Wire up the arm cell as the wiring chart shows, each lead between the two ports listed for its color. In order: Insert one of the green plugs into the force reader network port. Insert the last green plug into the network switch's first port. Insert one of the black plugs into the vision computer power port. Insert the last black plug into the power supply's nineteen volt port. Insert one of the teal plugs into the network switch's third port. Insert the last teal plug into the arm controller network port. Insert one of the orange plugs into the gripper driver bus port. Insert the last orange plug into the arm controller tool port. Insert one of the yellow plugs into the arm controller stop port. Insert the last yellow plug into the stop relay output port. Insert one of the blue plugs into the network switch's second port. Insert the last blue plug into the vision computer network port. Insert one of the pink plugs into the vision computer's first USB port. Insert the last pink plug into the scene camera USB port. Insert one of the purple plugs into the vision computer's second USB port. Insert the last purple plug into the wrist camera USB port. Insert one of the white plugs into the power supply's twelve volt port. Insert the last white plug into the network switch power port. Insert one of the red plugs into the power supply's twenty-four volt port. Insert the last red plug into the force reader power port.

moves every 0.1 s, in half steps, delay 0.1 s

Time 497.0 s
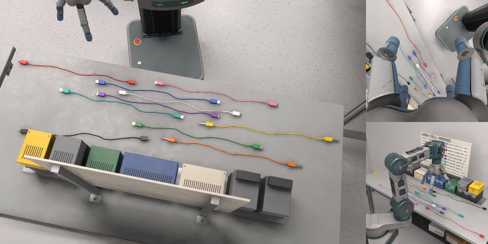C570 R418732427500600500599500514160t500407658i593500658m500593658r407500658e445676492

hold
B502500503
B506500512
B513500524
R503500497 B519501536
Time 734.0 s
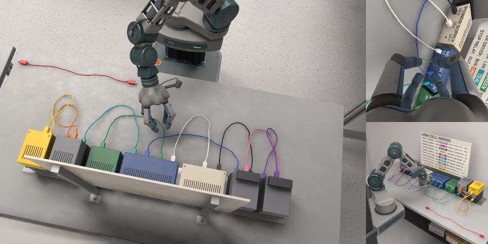C570 R477784351524572435452450428040t500471657i529500657m500530658r470500657e495689425

R427500577499462498500e410518504
R426500580499462498500e412520507
R428500582499464498500
R426502580501464497500
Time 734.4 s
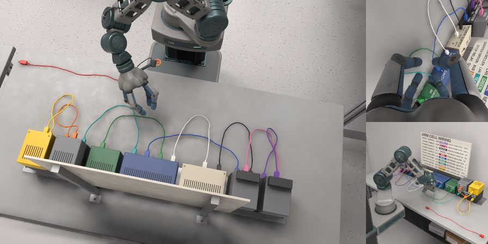C570 R462784368541571443473449418040t500471657i529500657m500530658r470500657e477693427

R427504577501462497500
R429506576501462497500
R433506575502462499500e406526504
R439508569500462500500e409514502
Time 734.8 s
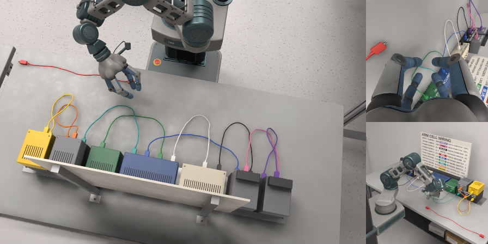C570 R448785385556571456496450414040t500471657i529500657m500530658r470500657e458700429

R442510564499462498500e413516504
R451514559501464497500e422516503
R460518552502464499500
R477524540502466499500e458522492
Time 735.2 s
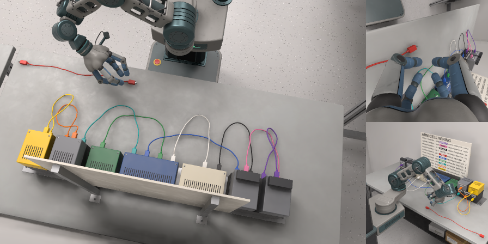C570 R437787398566570473519449416040t500471657i529500657m500530658r470500657e441703430

R491530528500470500500
R503532515500476500500
R513532505502482499500
R511522502501490502500
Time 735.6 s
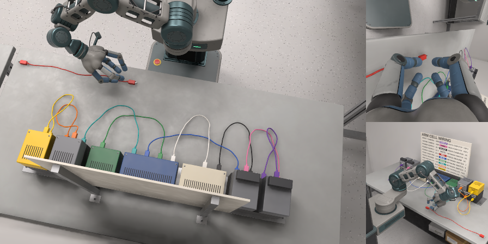C570 R437794402571569485534449421040t500471657i529500657m500530658r470500657e438710427

R503508501501496502500
R500500500
hold
R502500499
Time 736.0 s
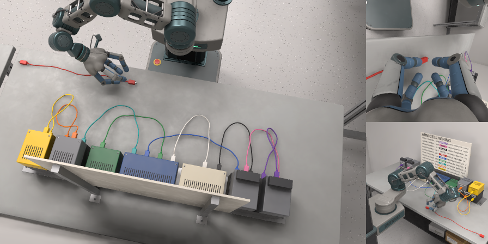C570 R438795402571569487535449421040t500471657i529500657m500530658r470500657e439711427

R510504498
R519510496
R530516494
R533520494
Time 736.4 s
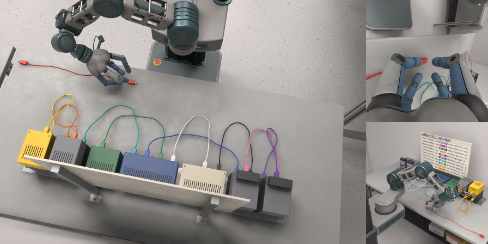C570 R442797402571569487535449421040t500471657i529500657m500530658r470500657e443712426

R528522495
R522522497
R513518498
R506514498
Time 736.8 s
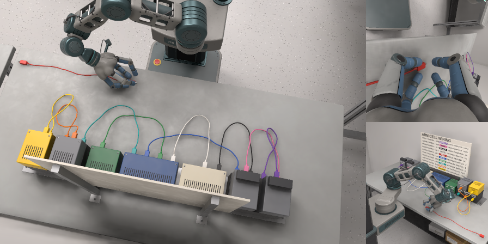C570 R447802401571569487535449421040t500471657i529500657m500530658r470500657e447715426

R502508499
Rt500499501
Rr498500501
Rt500503501i495500500m500494500r502500501
Rt500503501r503500501
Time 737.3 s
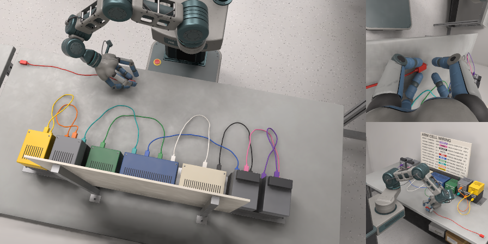C570 R447803401571570487535449421037t500473657i529500657m500529658r472500657e447716426

Rt500504500i495500500m500494500r503500501
Rt500505500i495500500m500495500r504500501
Ri496500500r504500500
Rt500507497i489500495m500488495r511500495
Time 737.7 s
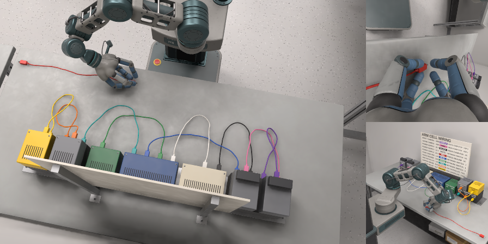C570 R447803401571570487535449421025t500478658i522500657m500522658r476500658e447716426

Rt500511494i482500491m500481490r519500490
Ri486500492m500485491r517500491
Rt500507496i494500496m500494496r513500493
Ri498500499m500498499r513500494
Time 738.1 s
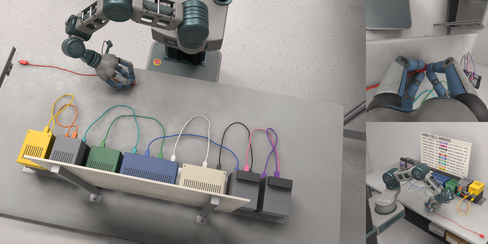C570 R447803401571570487535449421011t500480656i511500652m500510652r479500656e447716426

Rt500508496i497500498m500496498r514500493
Rt500510496i494500497m500494497r516500492
Rt500510495i492500496m500492496r518500491
R502498499t500511494i492500495m500492495r519500490
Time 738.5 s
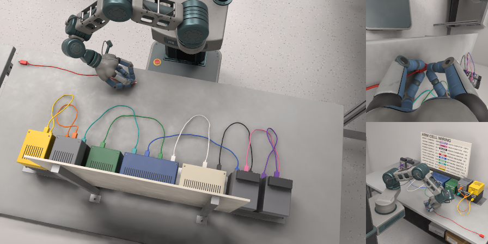C570 R447803401571570487535449421011t500480656i511500652m500509652r479500656e447716426

R503486498500506500500i491500495m500492495
R508472494500514500500t500511495
R522460482500522500500m500492495r520500489
R536454468500528500500
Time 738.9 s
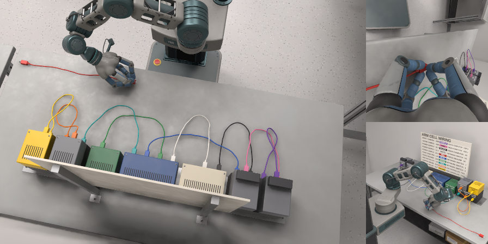C570 R449798399569570480528449418010t500480655i510500651m500509651r479500656e450710427

R557458453500534500500t500512494i490500494m500490494r521500488
R576464440500536500500t500515492i486500491m500486491r525500485
R587470435500534500500t500518491i483500489m500483489r528500483
R590476437500530500500t500520489i480500486m500480486r532500480
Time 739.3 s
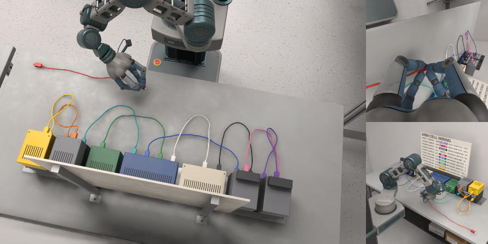C570 R464790386561570464507450414009t500481655i510500651m500508651r479500656e466698428

R593484441500528500500t500522487i477500483m500478483r535500476
R597488443497528499500m500478483
R600490448497526499500
R602490454500524500500t500521488
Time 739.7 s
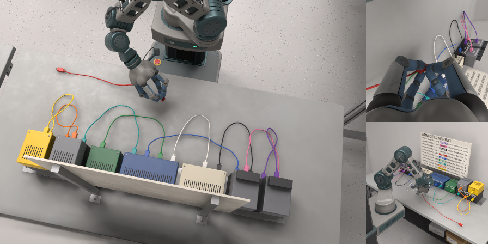C570 R484787373553570452489449414008t500481655i510500651m500508651r480500656e484689427

R604492457500524500500
R605494459500524500500
R608496462501522502500
R609498464501522502500e589484516
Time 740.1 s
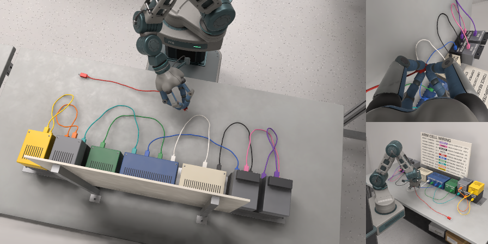C570 R507785364543571444475450417008t500481655i509500651m500508651r480500656e502683428

R609500464500524500500e587496527
R608500462500526500500e584500530
R601502457498530501500e581498522
R591508449498536501500
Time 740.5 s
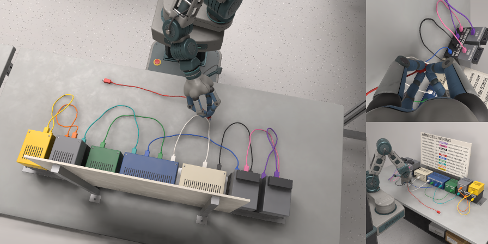C570 R529786355532571437459450423008t500481655i510500651m500508651r480500656e520682433

R561512443500538500500
R524512440498538501500
R482514435498540501500
R451518432501540502500
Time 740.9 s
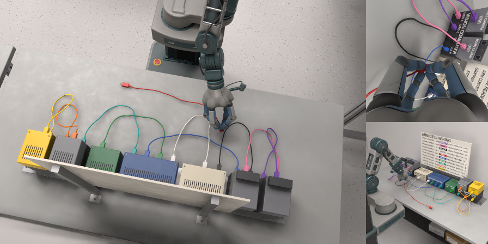C570 R534789343513571431439450438008t500481655i510500651m500508651r480500656e530684428

R428520431501538502500
R417520433498534501500
R418518438498530501500
R427516441500528500500
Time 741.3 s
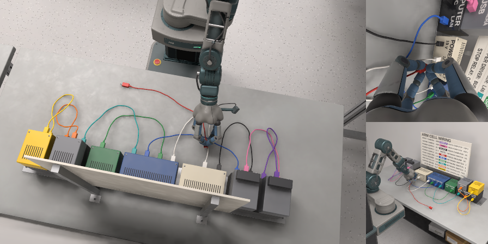C570 R518793328495571430426450455008t500481655i510500651m500508651r480500656e528688416

R445514448500522500500
R462510459501516502500
R478506476501510502500
hold
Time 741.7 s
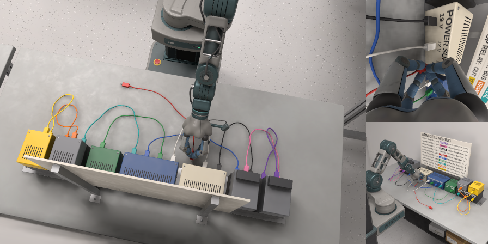C570 R509795319486572432421451465008t500481655i510500651m500508651r480500656e527692408

R498500501
R500498500498500501500
R500500500
hold
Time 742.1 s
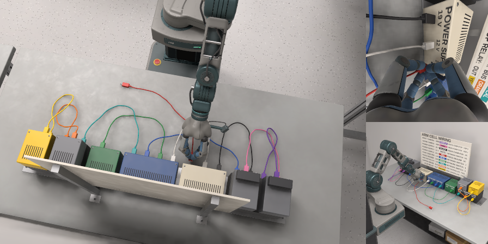C570 R509795319485571431421450465008t500481655i510500651m500508651r480500656e527692408

R500500500
R500500493503500498500
R501498487506498498500e498506494
R498500487506498498500e498508497
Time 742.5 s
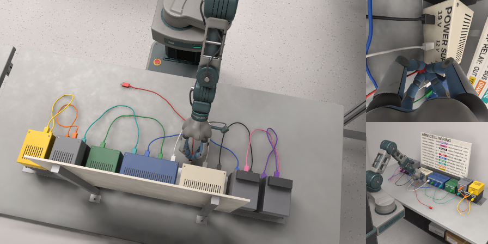C570 R509795318486573433421451464008t500481655i510500651m500508651r480500656e527693408

R499500491
R499500491
R498498490
R496500491t500520489r535501475
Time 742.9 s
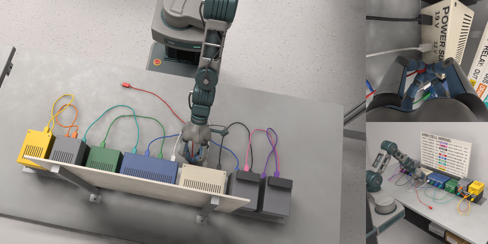C570 R508795316487574434420452463008t500481655i510500651m500508651r480500656e526694407

R497500492
R500500493
R498500494
hold
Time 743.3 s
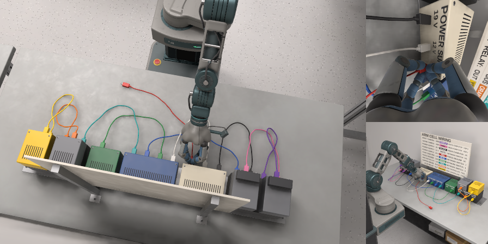C570 R508795315487574434420452463008t500481655i510500651m500508651r480500656e526694406

hold
R498500490
R497502482
R496502476
R495500475
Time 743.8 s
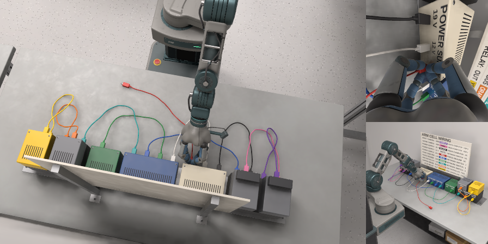C570 R508796314487574435420453462008t500481655i510500651m500508651r480500655e526695405

hold
Rt500521487r534500476
R498500489
R499498496
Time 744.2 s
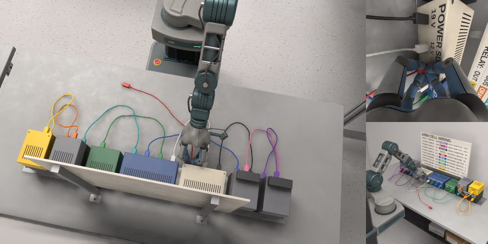C570 R508796314487574434421453462007t500481655i509500651m500508651r480500656e526695405

R500498500
R501500504
R501500504
R501500504
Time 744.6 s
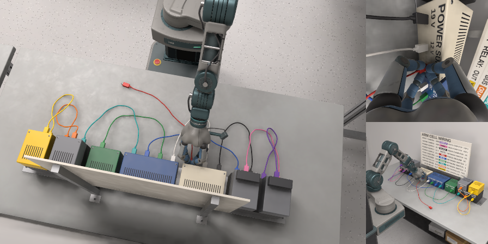C570 R508795314487573433421452463007t500481655i509500651m500508651r480500656e526694405

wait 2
R499500503t500511495i488500493m500488493r519500490
R500500500t500499500i500500499m500501500r501500500
Rt500498500i502500500m500502500r498500500
Rt500497500i504500500m500504500r496500500
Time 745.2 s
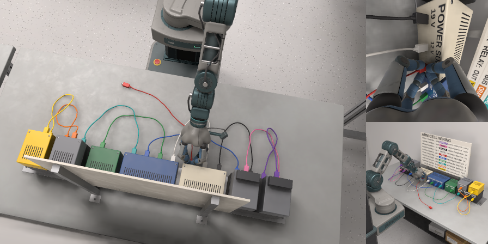C570 R508795314487574434420452463012t500479655i511500651m500510652r477500657e526694405

R499500503t500497499i504500500m500504500r496500499
R502500506m500503500
R502500513t500498500i503500501
R504498519500502500500i505500502m500506501
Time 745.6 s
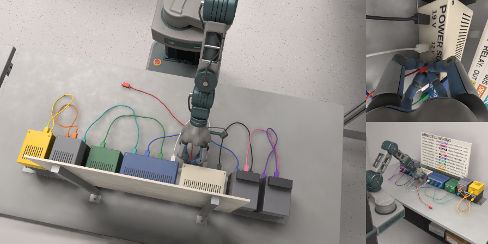C570 R508796315487574434420452463019t500476655i514500651m500514651r474500656e526694406

R503486525500508500500t500498502i509500504m500510504r499500501
R501476533500516500500t500497502i511500504m500512504r498500501
R498470543500526500500t500496502i510500504m500510504
R491470550500532500500m500507503r498500501
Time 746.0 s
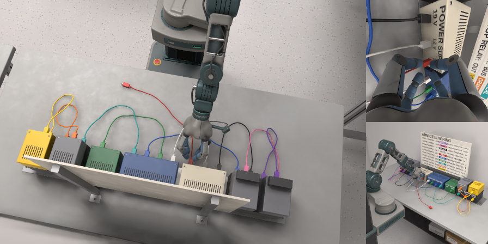C570 R508791323479574435417452472033t500473657i525500655m500525655r472500656e530690413

R483474553498534501500i504500502
R474478554498536501500
R470484555501538502500t500499500m500502500
R465490556501538502500i501500500m500501500
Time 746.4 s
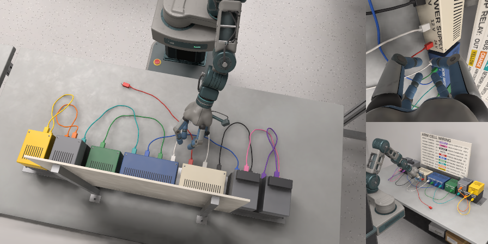C570 R503786335463573442412452495038t500471657i528500657m500529657r471500657e535687421

R463494555499538503500
R457496557499538503500i501500500
R453496559499536503500
R451496559500536500500
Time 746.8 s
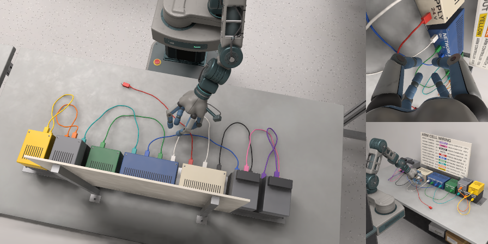C570 R493785347448572454415451519040t500470657i529500657m500529657r471500657e537686424

R447498561500538500500
R446500562499538503500
R444500563499536503500
R444500563501536502500e490504500
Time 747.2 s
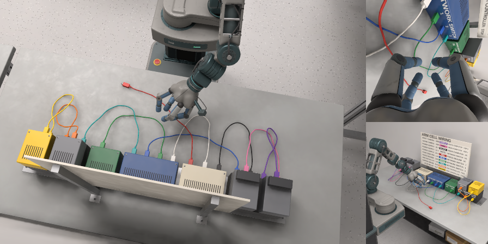C570 R482785361437572469424451542040t500470657i529500657m500529657r471500657e536686425

R446502559501538502500e491508497
R449504557501538502500
R453504555501536502500
R452504553501536502500
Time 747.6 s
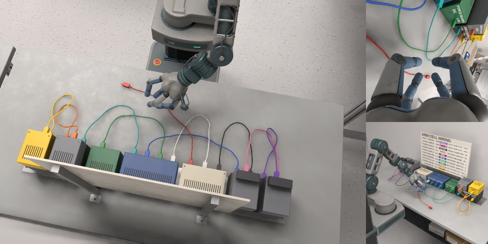C570 R470785374431571488438450561040t500470657i529500657m500529657r471500657e533687423

R455506551501536502500
R459508546501536502500
R457512544501538502500
R458518541501536502500
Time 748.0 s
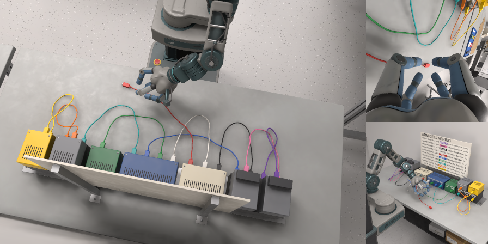C570 R461787386429570508458450576040t500470657i529500657m500529657r471500657e529689417

R460524537501532502500
R463528531501530502500
R467532523501524502500
R474532515500516500500
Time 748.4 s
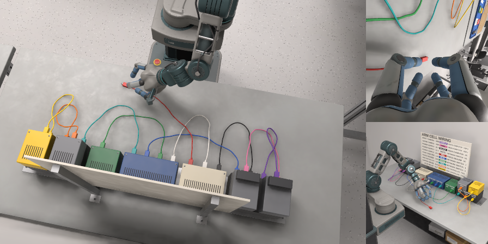C570 R452793393432570524476449583040t500470657i529500657m500529657r471500657e522694409

R486520507500508500500
R495506503
R500500500
hold
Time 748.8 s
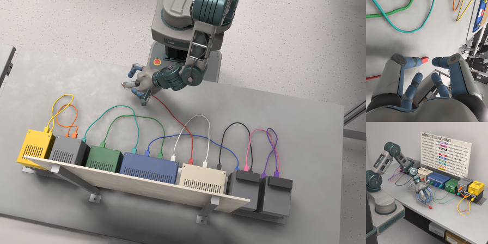C570 R451796394433570526479449583040t500470657i529500657m500529657r471500657e520696407

R497500499
R490504502
R482508505498500501500
R474514508
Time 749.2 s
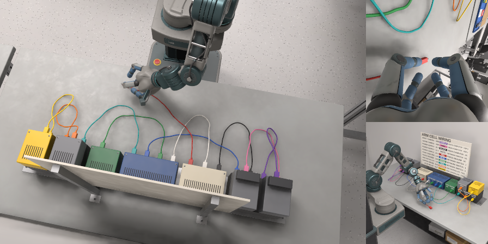C570 R449796394433569526479449584040t500470657i529500657m500529657r471500657e518696406

R469520512
R472522509
R480522506
R488518504
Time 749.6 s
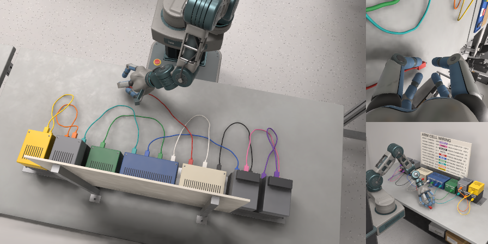C570 R443801396433569526480449584040t500470657i529500657m500529657r471500657e513699404

R494512502
R498508501
hold
Rt500499501
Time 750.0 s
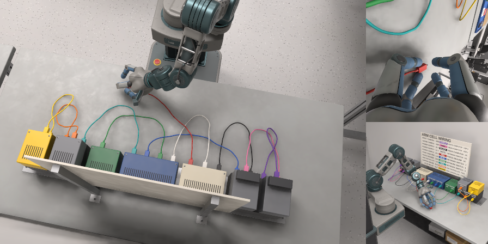C570 R442803397433569526480449584039t500472657i529500657m500529657r472500657e512700403

Rt500503501i496500500m500496500r503500501
hold
Rt500504500i496500500m500496500r504500500
Rt500505500i496500500m500496500r505500500
Ri496500500m500496500
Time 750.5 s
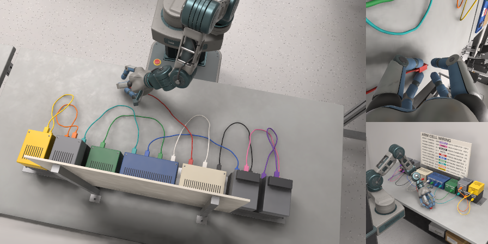C570 R442803397433569526479449584031t500476657i525500657m500525657r476500657e512700403

Rt500499500i496500500m500496500r499500500
Rt500509496i487500494m500487494r514500493
Rt500518490i475500485m500475485r528500484
Rt500523487i470500480m500471480r533500479
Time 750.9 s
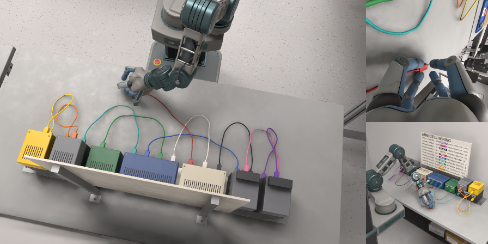C570 R442803397433569526480449584018t500479657i516500655m500516655r479500656e512700403

Rt500520489i480500487m500481487r530500481
Rt500519489i483500489r530500481
Rt500520488i482500488m500482488r532500479
hold
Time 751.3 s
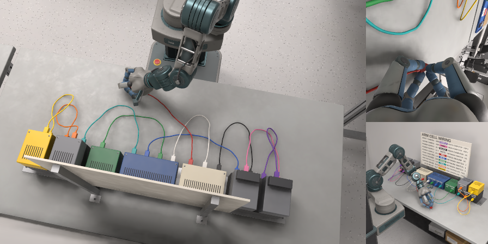C570 R442803397433569526480449584010t500480656i509500650m500509650r480500656e512700403

R500498500t500521488i481500486m500481486r533500477
R500486500500494500500t500522487i480500485m500480485r534500476
R499472498500488500500i479500485r535500476
R499462496500480500500
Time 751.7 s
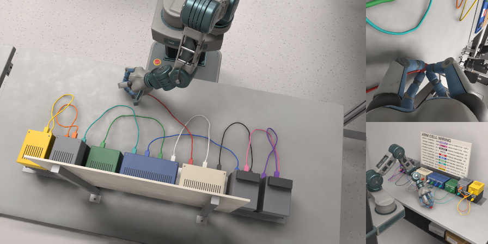C570 R442801396432569524477449583009t500481655i509500650m500509650r480500656e513697406

R499460488500474500500
R499462481500468500500e518468551
R497466475500464500500
R497470471500462500500
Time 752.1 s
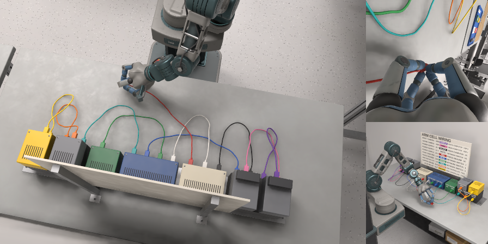C570 R442793393429569509460449576009t500481655i509500650m500509650r480500656e517691416

R498476465500462500500
R498482462499464498500
R499488460499464498500
R495490455500462500500
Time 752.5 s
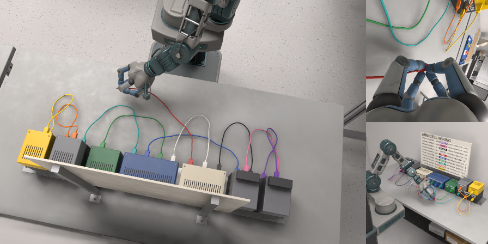C570 R441788385429570489440450562009t500481655i509500650m500509650r480500656e517686422

R496492452500462500500
R497492451499462498500
R496496449499462498500
R497498446500462500500
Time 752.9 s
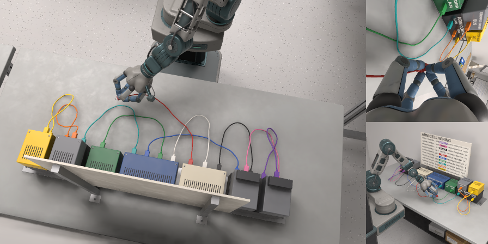C570 R441786374435570470425450543009t500481655i509500650m500509650r480500656e514685425

R496502445500462500500
R494504446499462498500e470510502
R495506447499462498500e467516501
R497510451499462498500
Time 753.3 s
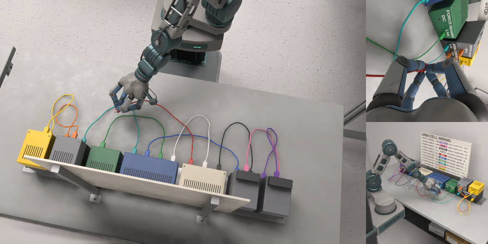C570 R440787361446570453416449520009t500481655i509500650m500509650r480500656e509687425

R497514453499462498500
R496516456499462498500
R498516458500462500500
R496518456500462500500
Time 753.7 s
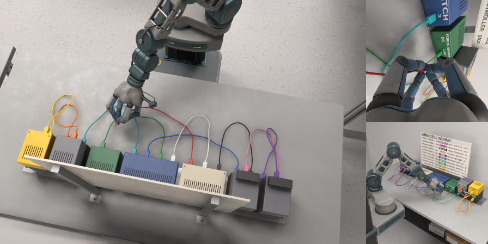C570 R440789351461570440414449496009t500481655i509500650m500509650r480500656e500691422

R495518455499462498500
R493518454499464498500
R493516454499468498500
R494514456499474498500
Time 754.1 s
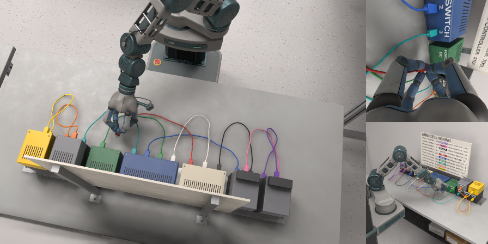C570 R439793341479570432418449474009t500481655i509500650m500509650r480500656e489698417

R495510462500482500500
R497506478500490500500
R500502493
hold
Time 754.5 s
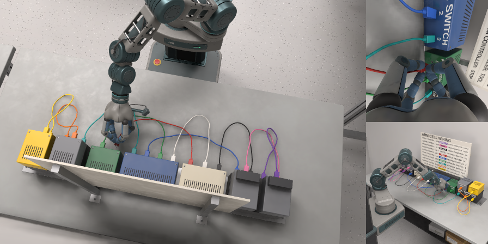C570 R439795334487570430422449464009t500481655i509500650m500509650r480500656e485701414

hold
R501502497502500499500
R502504492504500499500
R500502490
